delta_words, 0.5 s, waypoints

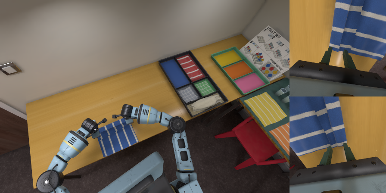R -83 1065 363, -4 99 9, -40 -10 91, 36. L -293 1066 269, -4 100 9, 41 10 -91, 35. Base. Camera 1943, 4 89 46, 100 -4 0

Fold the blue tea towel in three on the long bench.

R right 20 up 20 near 40 tipaway 0 open 6 L right 20 up 20 near 40 tipaway 1 open 7 B500500500
